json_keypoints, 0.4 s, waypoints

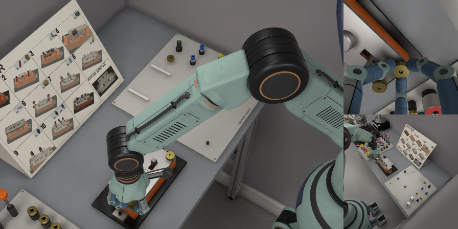R 408 337 73, 0 1 -100, -29 96 1, 20, tips 0 -17 147, 16 9 146, -15 10 146. Base. Camera 47 704 1153, 32 -49 -81, -83 -56 0
{"arm": {"points": [408.1, 336.2, 192.9, 414.0, 317.9, 72.8, 402.4, 355.8, 73.0], "thumb": [0.0, -17.0, 146.7], "index": [15.9, 8.8, 146.5], "middle": [-15.3, 9.8, 145.9]}, "base": [0.0, 0.0, 0.000]}

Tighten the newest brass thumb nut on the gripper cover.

{"arm": {"points": [408.1, 337.4, 193.6, 401.7, 327.2, 73.6, 415.6, 347.6, 73.7], "thumb": [0.0, -7.6, 142.0], "index": [4.1, 3.5, 140.5], "middle": [-6.2, 2.1, 140.9]}, "base": [0.1, 0.0, 0.000]}
